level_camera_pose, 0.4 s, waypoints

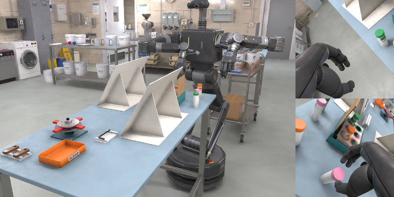R 232 410 1779, 0 100 0, -38 0 -93, 39, tips 15 21 124, 23 76 125, 6 75 125, -10 40 66, -21 39 59. L 454 328 1506, 0 100 0, 52 0 85, 31, tips 15 -24 124, 24 -70 125, 6 -69 125, -10 -40 66, -21 -39 60. Base. Camera 1380, 0 30 95, 100 1 0
R558603695500600500462500407039t500500500i500500500m500500500r500500500l500500500 L613582626500600500552500585031t500500500i500500500m500500500r500500500l500500500 B500500500

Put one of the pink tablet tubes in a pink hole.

R558607695500600500462500407039t499498500i500499500r499500500l500500501 L613582626500600500552500585030t500501500i499500500r500499499
